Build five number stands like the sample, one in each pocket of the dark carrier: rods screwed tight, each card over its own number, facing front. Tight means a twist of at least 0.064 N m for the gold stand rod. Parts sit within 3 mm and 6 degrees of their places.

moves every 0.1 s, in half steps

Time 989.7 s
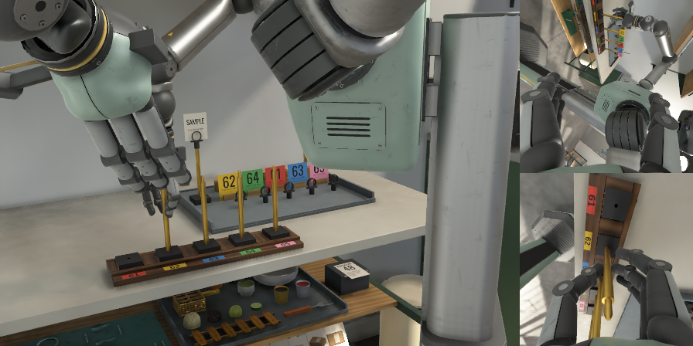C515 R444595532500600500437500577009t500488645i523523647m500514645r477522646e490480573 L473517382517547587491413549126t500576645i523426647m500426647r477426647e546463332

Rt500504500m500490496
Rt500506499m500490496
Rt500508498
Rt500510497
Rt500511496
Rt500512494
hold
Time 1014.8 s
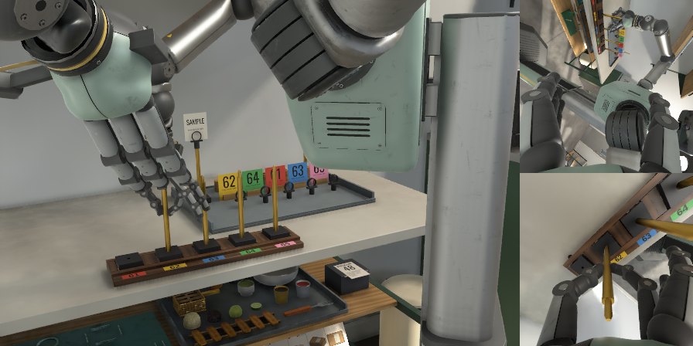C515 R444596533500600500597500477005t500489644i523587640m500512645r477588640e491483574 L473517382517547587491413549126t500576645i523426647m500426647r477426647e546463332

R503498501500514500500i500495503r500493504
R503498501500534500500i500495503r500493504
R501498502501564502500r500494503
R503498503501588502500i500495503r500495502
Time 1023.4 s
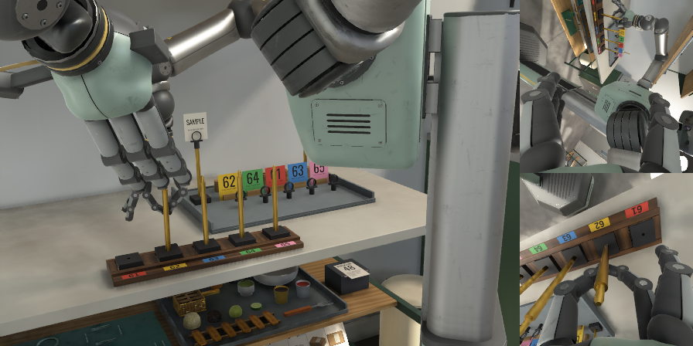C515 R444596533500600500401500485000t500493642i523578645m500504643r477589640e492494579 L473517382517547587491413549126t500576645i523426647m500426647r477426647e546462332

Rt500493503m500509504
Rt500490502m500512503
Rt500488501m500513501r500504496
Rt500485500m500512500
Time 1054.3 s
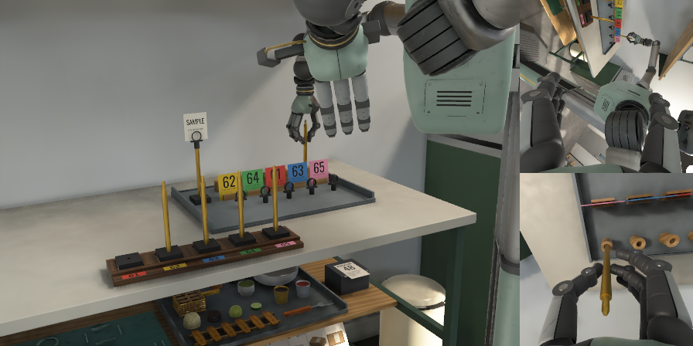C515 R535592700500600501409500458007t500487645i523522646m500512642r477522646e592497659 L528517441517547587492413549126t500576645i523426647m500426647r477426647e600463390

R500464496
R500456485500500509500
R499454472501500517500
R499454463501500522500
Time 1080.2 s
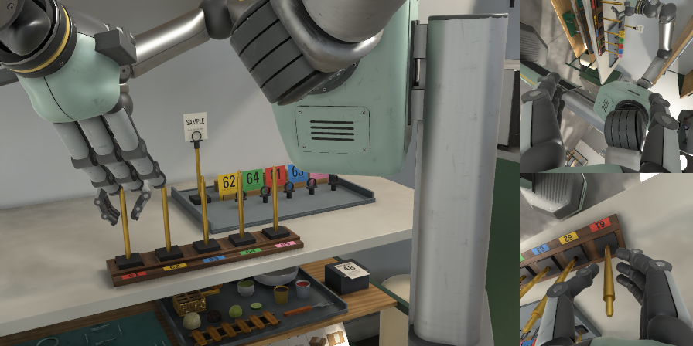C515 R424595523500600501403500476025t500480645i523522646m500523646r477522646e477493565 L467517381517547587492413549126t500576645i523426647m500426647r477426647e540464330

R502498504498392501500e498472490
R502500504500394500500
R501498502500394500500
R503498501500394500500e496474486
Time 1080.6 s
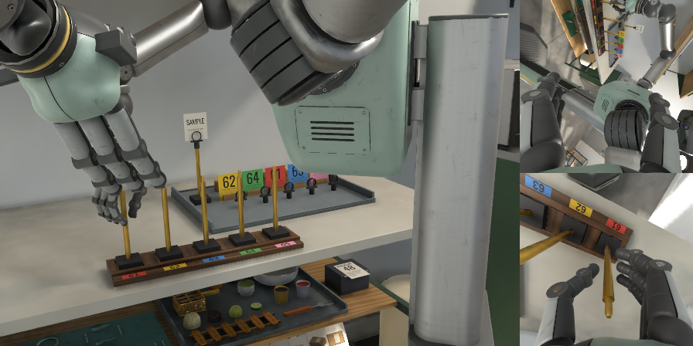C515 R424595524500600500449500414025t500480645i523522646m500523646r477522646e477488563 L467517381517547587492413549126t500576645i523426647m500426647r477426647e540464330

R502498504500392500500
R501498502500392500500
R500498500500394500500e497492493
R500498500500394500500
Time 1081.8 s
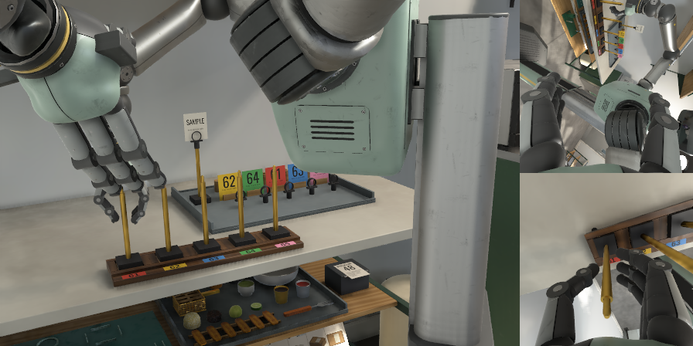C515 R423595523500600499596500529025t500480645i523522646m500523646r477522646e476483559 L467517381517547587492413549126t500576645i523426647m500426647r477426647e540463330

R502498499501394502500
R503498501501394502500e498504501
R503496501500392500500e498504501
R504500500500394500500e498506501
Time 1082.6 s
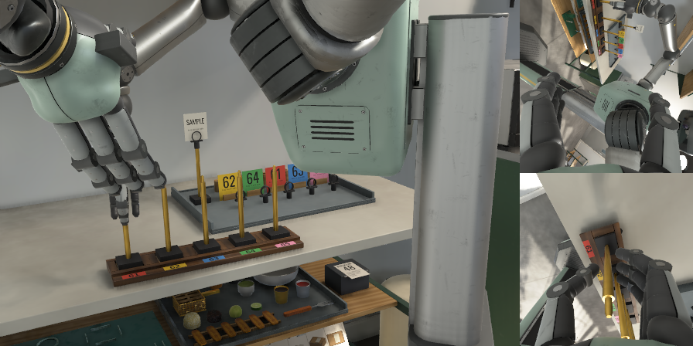C515 R423595523501600500471500596025t500480645i523522646m500523646r477522646e476483559 L467517381517547587492413549126t500576645i523426647m500426647r477426647e540464330

R503498503500428500500
R505500502500450500500
R503498503498468501500
R503498501498486501500
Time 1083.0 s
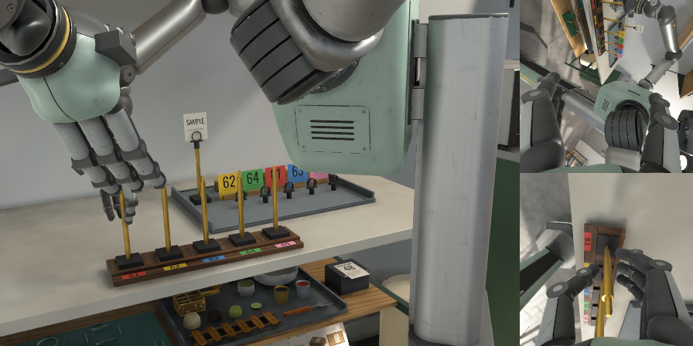C515 R423595523500600500441500581025t500480645i523522646m500523646r477522646e476480558 L467517380517547587492413549126t500576645i523426647m500426647r477426647e540463330

R503498501500496500500
hold
hold
Rt500509500m500493500
Rm500490497
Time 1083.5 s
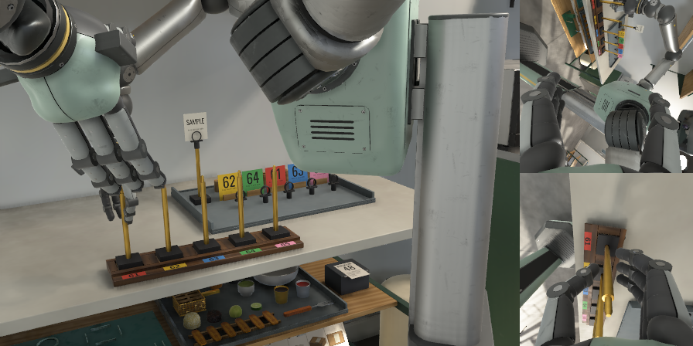C515 R424595523500600500441500580022t500482645i523522646m500522646r477522646e476479557 L467517381517547587492413549126t500576645i523426647m500426647r477426647e540463330

Rt500509500m500489497
Rm500490497
Rt500505500m500491497
Rt500506499m500490496
Rt500508498
Rt500510496
Rt500511495
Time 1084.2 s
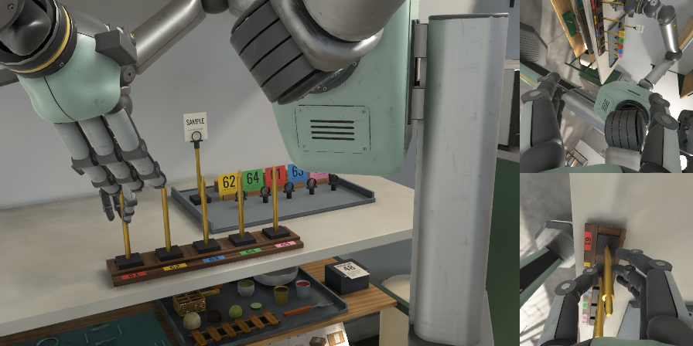C515 R424595523501600500441500581007t500489646i523522646m500514644r477522646e476479557 L467517381517547587492413549126t500576645i523426647m500426647r477426647e540463330

Rt500512494
hold
hold
R503500501500516500500
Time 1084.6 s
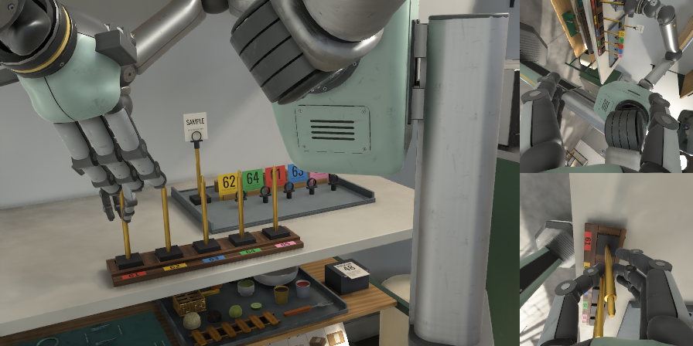C515 R424595523501600500442500581007t500491645i523522646m500515645r477522646e476479557 L467517381517547587492413549126t500576645i523426647m500426647r477426647e540464330

R504500498500536500500
R503500497500566500500
R500500500500592500500
R500500500498606501500
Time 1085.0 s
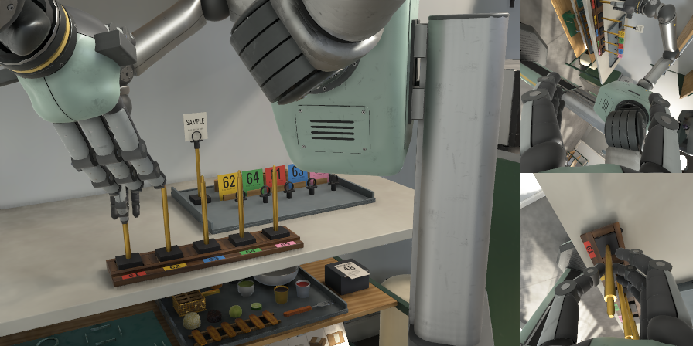C515 R423595523501600500493500600007t500491645i523522646m500515644r477522646e476483559 L467517381517547587492413549126t500576645i523426647m500426647r477426647e540464330

R500500500501606502500
R499500503500608500500
R501500502500608500500
R501500502500608500500e501522506
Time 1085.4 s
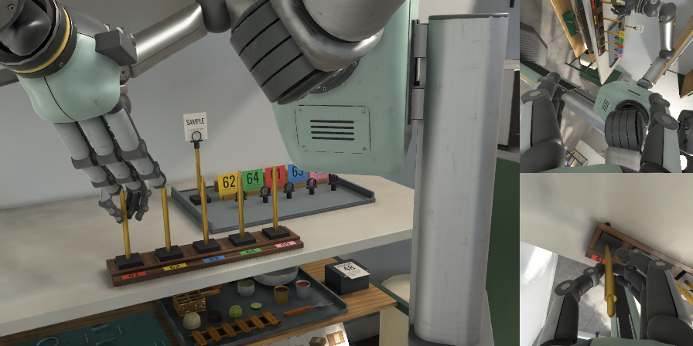C515 R423595523500600500567500574007t500491645i523522646m500515644r477522646e476490562 L467517381517547587492413549126t500576645i523426647m500426647r477426647e540463330

R501500502500606500500
R502500504500606500500
R502498504500608500500
R502498504500606500500e498510501
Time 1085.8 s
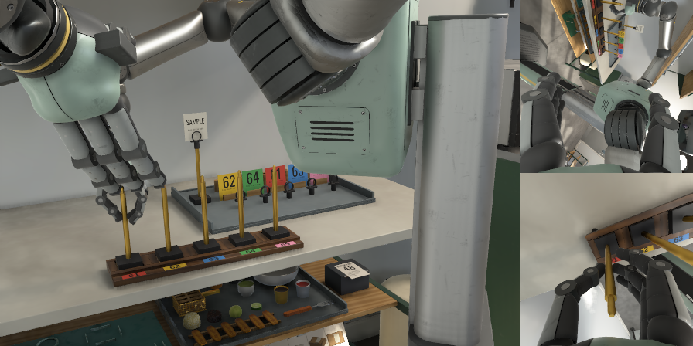C515 R423595523500600500600500504007t500491645i523522646m500515644r477522646e477495564 L467517381517547587492413549126t500576645i523426647m500426647r477426647e540464330

R502500504500606500500e501500502
R504500505500608500500e500496500
R506498504500608500500e501500502
R504498505500608500500e502502504
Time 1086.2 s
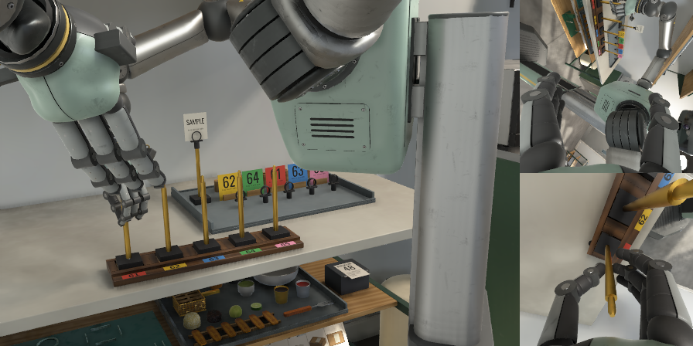C515 R423595524500600500573500431007t500491645i523522646m500515644r477522646e477494564 L467517380517547587492413549126t500576645i523426647m500426647r477426647e540463330

R504498505498608501500e503500501
R505498502500608500500 Le497506499
R507498501500606500500e500500500
R507500501500608500500e501502502
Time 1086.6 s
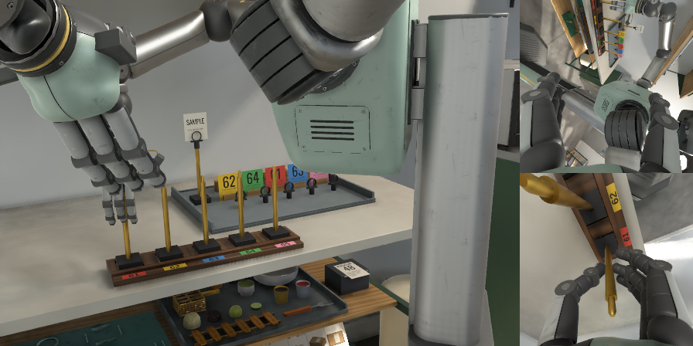C515 R423595524500600500501500400007t500491645i523522646m500515644r477522646e478495565 L467517381517547587492413549126t500576645i523426647m500426647r477426647e540463330

R507500501500608500500e499496498
R506500499500608500500
R505500498500606500500e500502500
R504500500500608500500e499498498
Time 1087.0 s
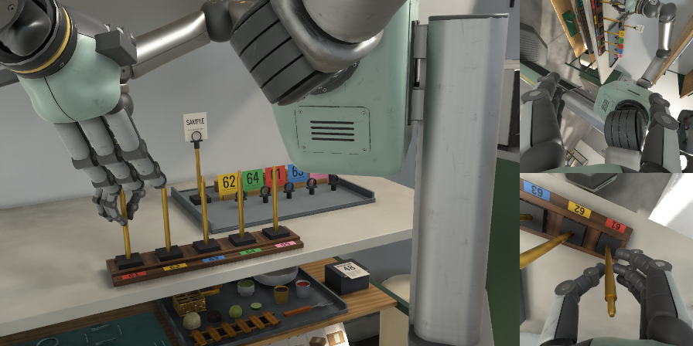C515 R424595524500600500428500430007t500491645i523522646m500515644r477522646e478495565 L467517381518547587492413549126t500576645i523426647m500426647r477426647e540464330

R504498498500608500500e500502500
R503498497500606500500e497500499 Le495494498
R505500498500606500500
R504500498500590500500e499510503
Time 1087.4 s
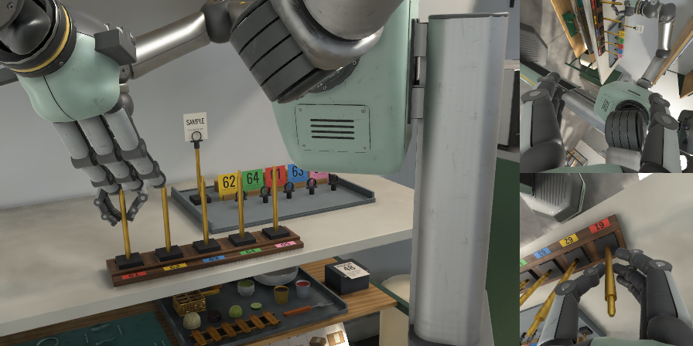C515 R424595523500600501400500500007t500491645i523522646m500516644r477522646e478495565 L467517381517547587492413549126t500576645i523426647m500426647r477426647e540463330

R504500500500572500500 Le497502497
R502498499500550500500
R504498498500530500500
R502498499500514500500
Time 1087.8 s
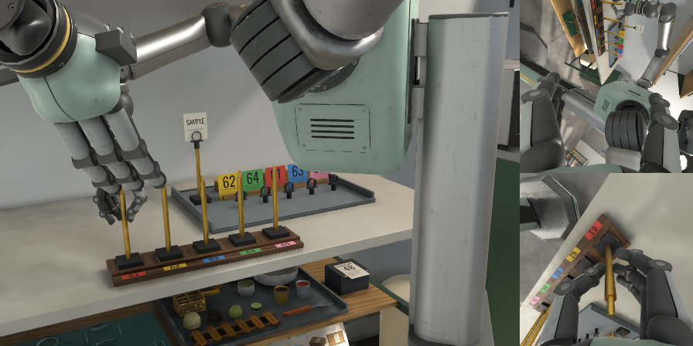C515 R424595523500600500405500533007t500491644i523522646m500516644r477522646e478498566 L467517381517547587492413549126t500576645i523426647m500426647r477426647e540463330

hold
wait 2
Rt500492499m500505499
Rt500494498
Rt500494498
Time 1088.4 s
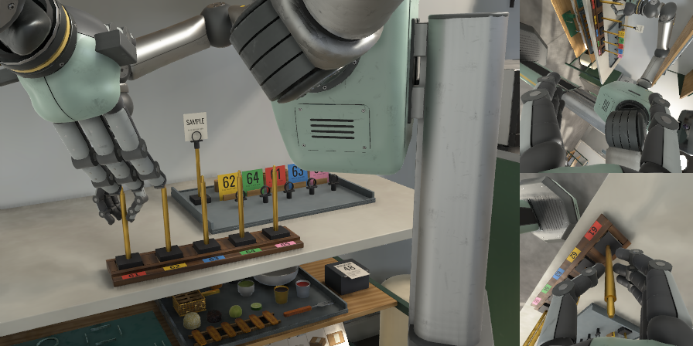C515 R424595523501600500406500533013t500488644i523522646m500518644r477522646e478498566 L467517381517547587492413549126t500576645i523426647m500426647r477426647e540463330

Rt500491500m500507500
Rt500494502m500505502
Rm500502502
R503500503m500499502
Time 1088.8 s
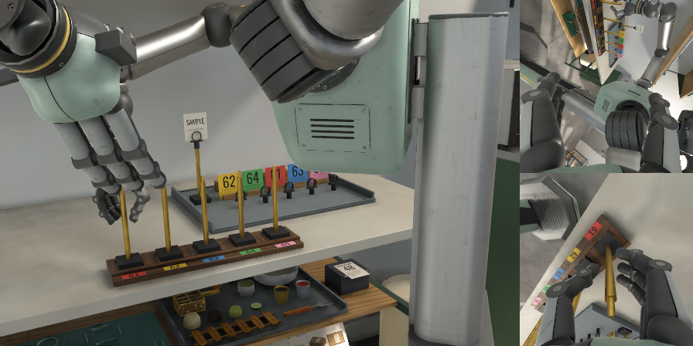C515 R424595523501600500406500533026t500480644i523522646m500524645r477522646e478498566 L467517381517547587492413549126t500576645i523426647m500426647r477426647e540463330

hold
Rm500499501
R503498501
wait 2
R501498502499484503500
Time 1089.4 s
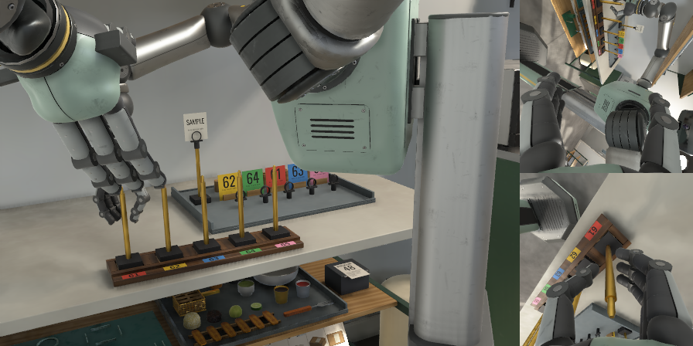C515 R424595523500600500405500532025t500480645i523522646m500523646r477522646e478498566 L467517381517547587492413549126t500576645i523426647m500426647r477426647e540463330

R500498504499464503500
R500498504500434500500e497482493
R502498504502408499500
R501498502500398500500
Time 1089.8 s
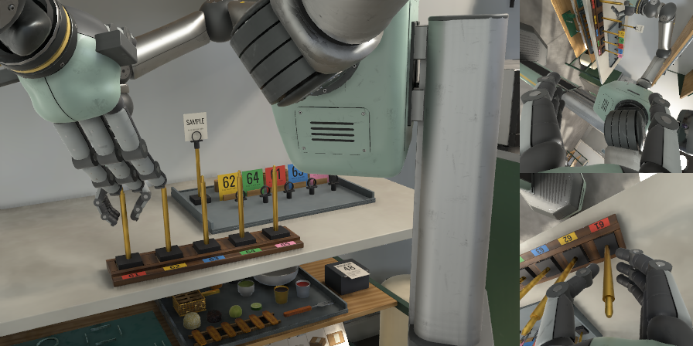C515 R424595523500600501402500478025t500480645i523522646m500523646r477522646e478495565 L467517381517547587492413549126t500576645i523426647m500426647r477426647e540464330

R503498503500394500500e496474491
R502500504500394500500
R502498504500392500500
R502500504500394500500e497474488
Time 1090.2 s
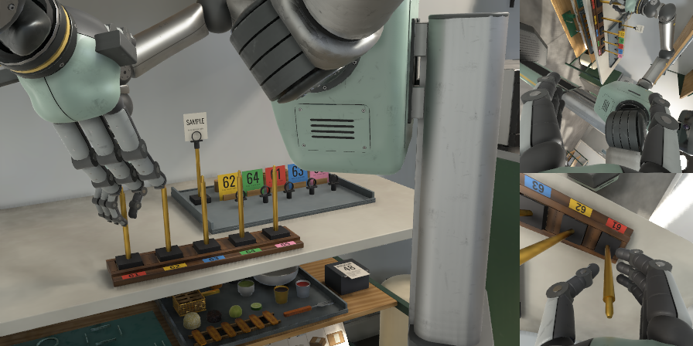C515 R424595524500600500448500415025t500480645i523522646m500523647r477522646e477490563 L467517381517547587492413549126t500576645i523426647m500426647r477426647e540463330

R501498502500394500500
R502498499500394500500
R503498501500392500500e495474485
R503498501500394500500e499486492
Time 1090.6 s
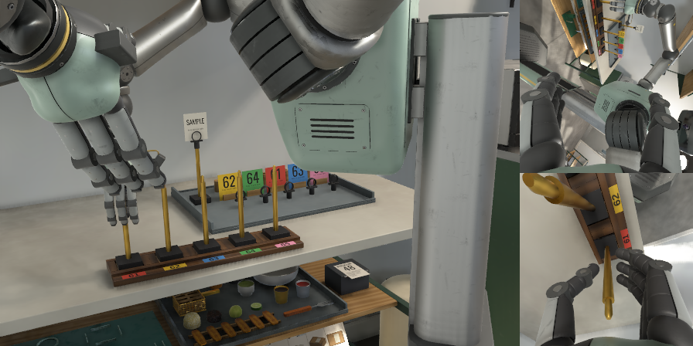C515 R424595524500600500525500403025t500480645i523522646m500523647r477522646e476484560 L467517380517547587492413549126t500576645i523426647m500426647r477426647e540463330

R500498500499394503500
R501500502500394500500e500504500
R501496502500394500500
R500498500500394500500e497502499
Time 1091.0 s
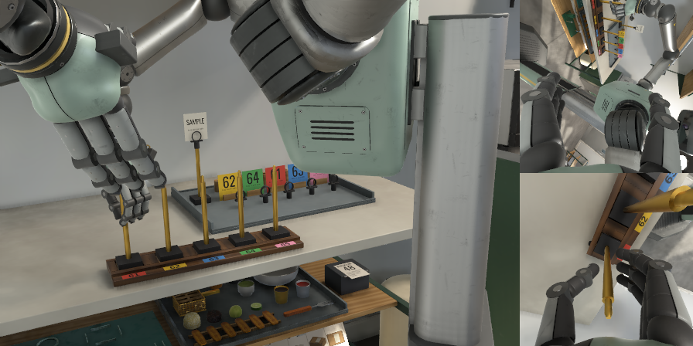C515 R423595524500600500587500450025t500480645i523522646m500523647r477522646e476483560 L467517381517547587492413549126t500576645i523426647m500426647r477426647e540464330

R500498500500392500500e498508501
R502500499500394500500
R504500500500394500500e499500498
R504496498501392502500e500500500
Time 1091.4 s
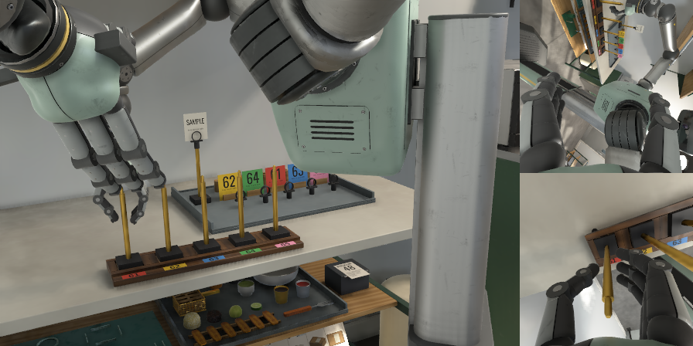C515 R423595524500600499596500527025t500480645i523522646m500523647r477522646e476483559 L467517380517547587492413549126t500576645i523426647m500426647r477426647e540464330

R504498500501392502500e500502500
R504500500500394500500e498498496
R502498499500394500500e497504499
R502498499500394500500
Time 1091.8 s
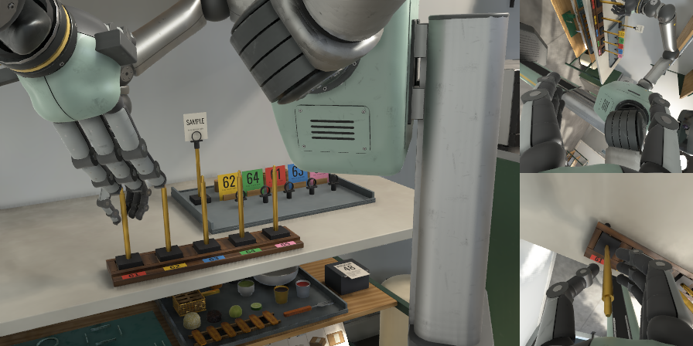C515 R423595523500600500547500588025t500480645i523522646m500523647r477522646e476483559 L467517381517547587492413549126t500576645i523426647m500426647r477426647e540464330

R503500501500394500500e500502500
R504500500500394500500
R505498502500396500500
R503496503501412502500
